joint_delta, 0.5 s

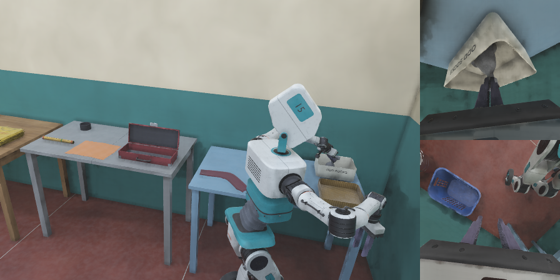R joints 24 106 -22 127 -77 83 -150, 304 -407 940, 0 0 -100, 0 100 0, 46. L joints 93 43 -107 64 -123 48 -116, 745 430 921, 67 29 -69, -40 92 0, 4. Torso joints 330. Base. Camera -644 -1238 1895, 24 88 -40, 97 -24 5

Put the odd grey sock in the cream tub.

L459477500452519473486502 B500500500
